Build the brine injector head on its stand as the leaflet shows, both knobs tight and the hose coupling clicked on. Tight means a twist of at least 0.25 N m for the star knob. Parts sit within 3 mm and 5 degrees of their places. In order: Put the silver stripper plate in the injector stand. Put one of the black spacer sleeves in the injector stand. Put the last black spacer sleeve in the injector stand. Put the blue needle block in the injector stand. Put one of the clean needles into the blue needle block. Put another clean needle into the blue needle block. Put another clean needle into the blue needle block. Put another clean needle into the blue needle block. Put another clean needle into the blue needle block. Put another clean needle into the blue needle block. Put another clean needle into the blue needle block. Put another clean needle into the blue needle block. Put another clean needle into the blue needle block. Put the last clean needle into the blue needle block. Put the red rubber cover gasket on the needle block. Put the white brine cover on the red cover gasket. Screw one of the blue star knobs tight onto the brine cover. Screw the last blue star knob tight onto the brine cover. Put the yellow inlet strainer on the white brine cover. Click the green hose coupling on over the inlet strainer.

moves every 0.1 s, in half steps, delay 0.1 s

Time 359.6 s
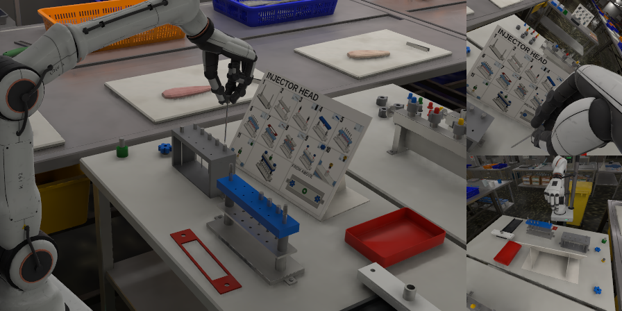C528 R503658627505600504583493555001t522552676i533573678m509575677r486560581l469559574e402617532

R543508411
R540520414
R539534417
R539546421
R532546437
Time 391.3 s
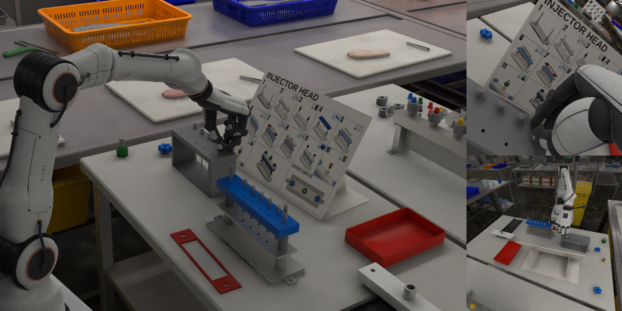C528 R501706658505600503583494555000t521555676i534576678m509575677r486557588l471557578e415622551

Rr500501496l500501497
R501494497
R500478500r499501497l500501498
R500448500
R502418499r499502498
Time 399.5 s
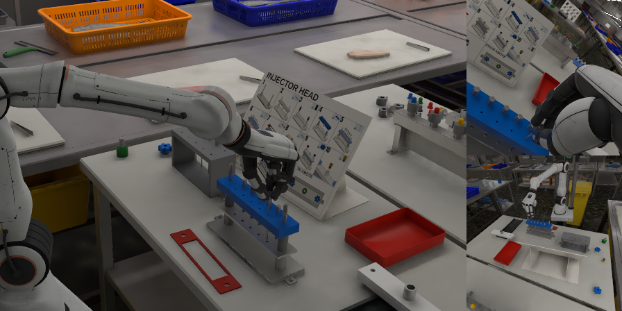C528 R525691571512599506583486554000t521555676i534576678m509575677r485559581l470558574e392618528

R500522500
R500526500
R500526500
R498520501
R497512499
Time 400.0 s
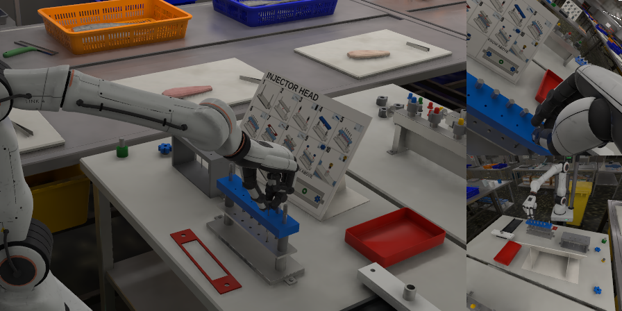C528 R526697571512599507583486554000t521555676i534576678m509575677r485559581l470558574e394618528

hold
hold
hold
Rt500503499i500498499m500499499
Rt500501500i500499500m500499500
Rt500499500i500501500m500501500
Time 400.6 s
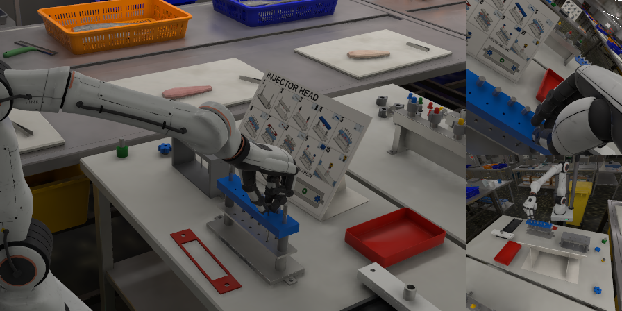C528 R525699571512599507583486554000t521555677i534577678m509575677r485559581l470558574e394618528

Rt500498500i500502500m500502500
Rt500498500i500503500m500503500
Rt500497500i500503500m500503500
Rt500495500i499507500m500508500r500498503l500498503
Rt500496500i500505500m500506501r500498506l500498505
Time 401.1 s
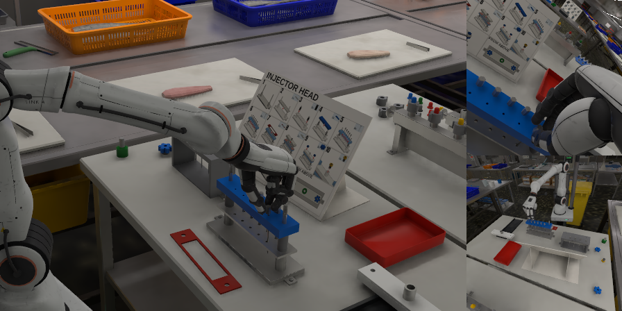C528 R525699571512599507583486554007t521552677i534580678m509579677r485559582l470558574e394618528

Rm500504501r500499505
Rr500500503
Rr500500503l500500502
Rl500500502
Rr500500503l500500502
Rr500500503l501500502
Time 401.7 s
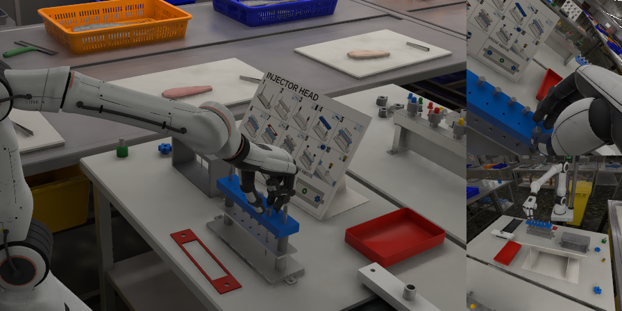C528 R525699571512599507583486554015t521548677i534585678m509584678r486557589l469556581e394618528

Rr500500503l501500502
R500492500r500500503l501500503
R500476500
R499464498
R499460498
R500468500
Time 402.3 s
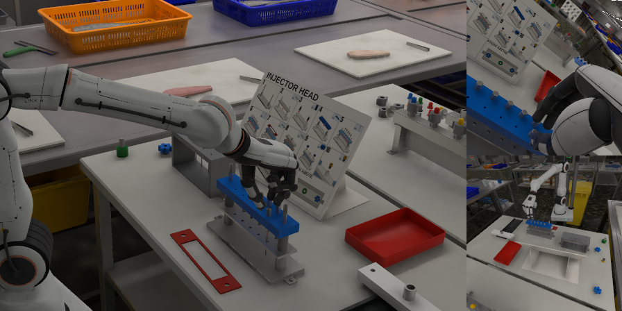C528 R526694571513599507583486554015t521548677i534585678m509584678r486557594l470556584e393618528

R500484500
hold
hold
hold
hold
R495486510t500496500i500504500m500504500
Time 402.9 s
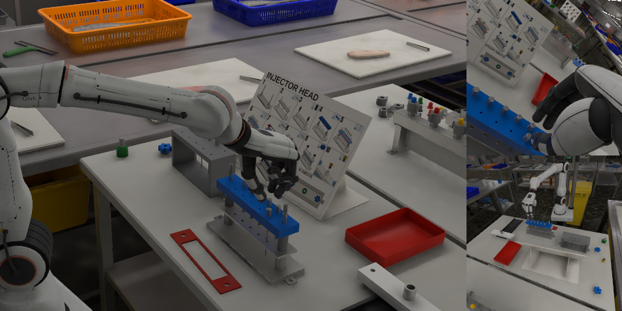C528 R526690571512599507583486554015t521548677i534585678m509584678r486557594l470556584e392618528

R488476524t500498500i500502500m500502500
R477478552499498503500t500496500i500504500m500504500
R469488576
R466490590497500503500
R465490588498500505500
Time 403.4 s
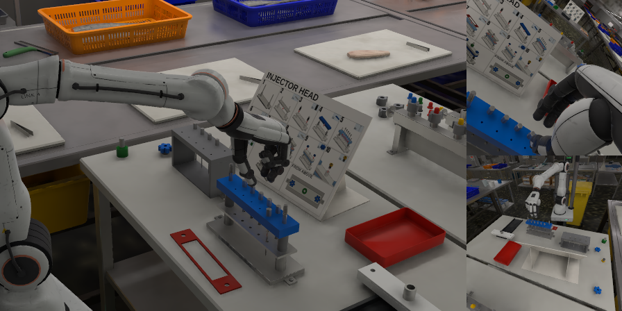C528 R520686584511599505583488555023t521544677i534589678m509588678r486557594l470556584e391618527

R465494588
R466500590500498504500
R462502591498498505500
R461500594
R465498594501500502500
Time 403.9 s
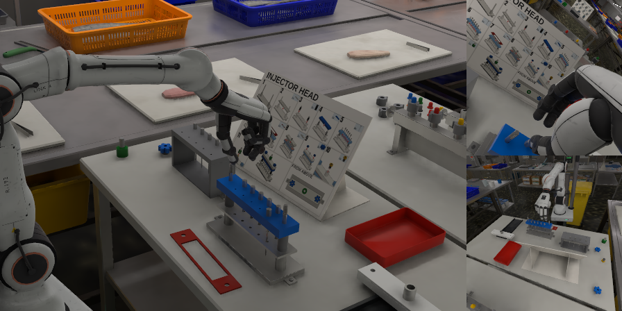C528 R510686609507600502583493555024t521544677i534589678m509589678r486557594l470556584e395617527

R472502594501500504500
R479508596
R484512594
R484512592
R482512593
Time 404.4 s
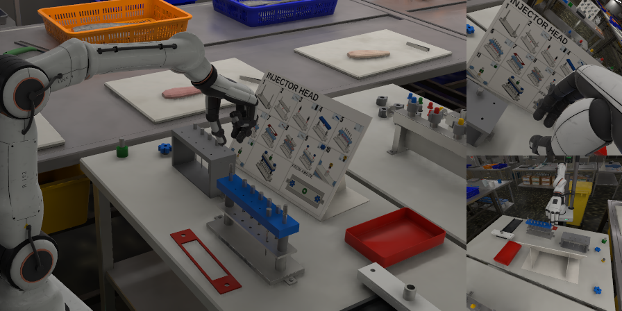C528 R503687635505600502583495555024t521544677i534589678m509589678r486557594l470556584e405618535

R483514596
R484516594
R480520589
R478524577
R479526553
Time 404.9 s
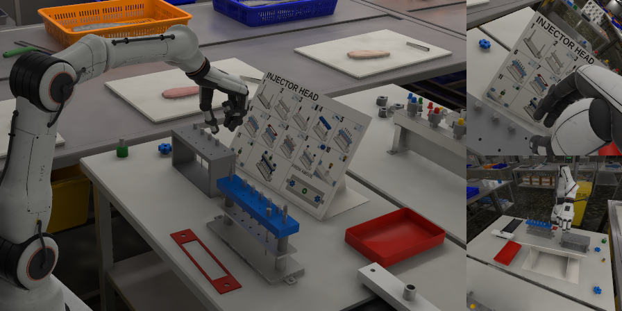C528 R498692661505600501583495555024t521544677i534589678m509589678r486557594l470556584e413621550

R483524530
R489514511
hold
hold
hold
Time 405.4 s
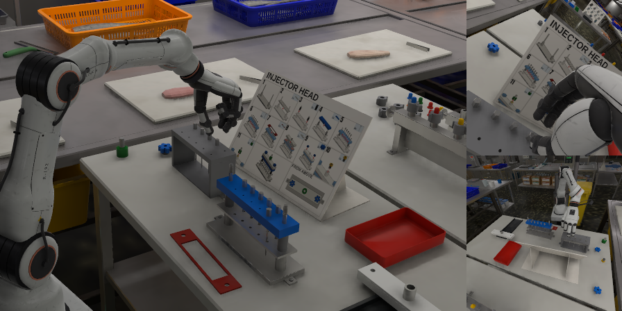C528 R495697667505600502583494555024t521544677i534589678m509589678r486557594l470556584e415622555

hold
hold
R502496495
hold
hold
hold
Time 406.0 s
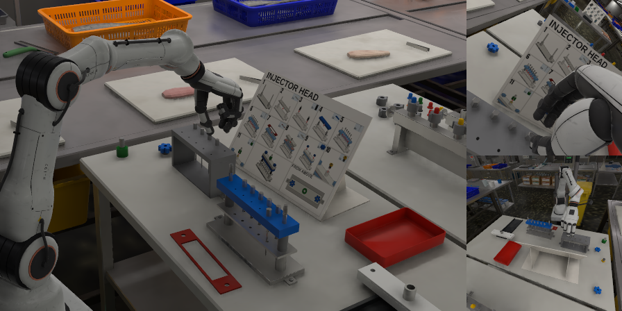C528 R495697667505600503583494555024t521544677i534589678m509589678r486557594l470556584e415622554

R499504496
R499510496
R499518496
R499524496
R499530496499500498500
R499528498
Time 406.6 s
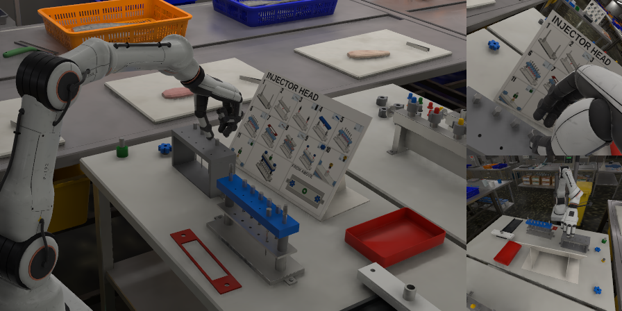C528 R495701667505600503583494555024t521544677i534589678m509589678r486557594l470556584e415623555

R497520497
R499514496
hold
hold
Rt501504500i500496500m500496500
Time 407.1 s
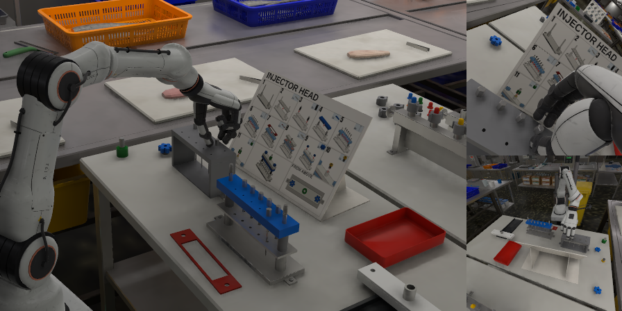C528 R495705667506600502583494555024t521544677i534589678m509589678r486557594l470556584e415623555

Rt501506500i500493500m500494500
hold
Rt500506500i500493500m500494500
R499504498t500505500i500493500m500494500
Rt500505500i500493500m500494500
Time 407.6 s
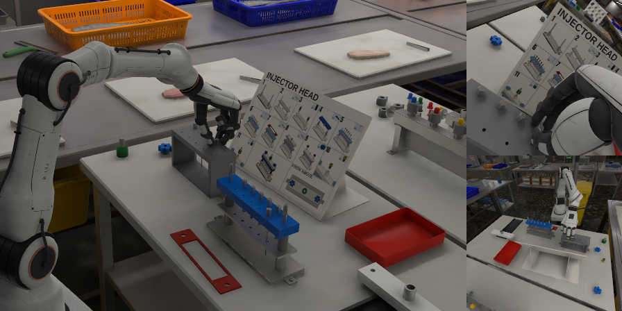C528 R495706667506600502583494555010t521549677i534581679m509581678r486557594l470556584e415623555

Rt500506499i499493499m500494499
Rt500506499m500495499
Rt500502499m500499499
R501504497t501505498i499497499m500499499r500500498l500500499
Rt501507498i499496499m500498499r500500496l500500496
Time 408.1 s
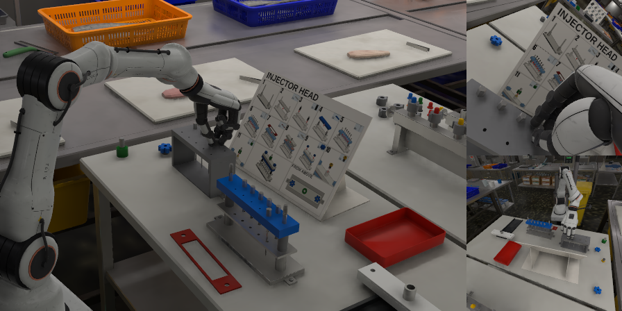C528 R495706667506600502583494555001t521553677i534575678m509576678r486557594l470556584e415623555

Rm500497499r500500496
Rr500500496l501501496
R501500497r500500496l501501497
R501486497
R502466499r500501496l500501497
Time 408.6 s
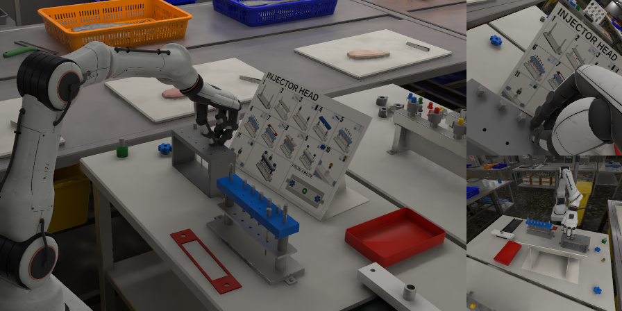C528 R495706667506600502583494555000t521554677i534574679m509575678r486557587l470557579e415623555

R500432500
R500410500i499496498r500501496l500501497
R501396497
R500394496r500502498l500501498
R499392496
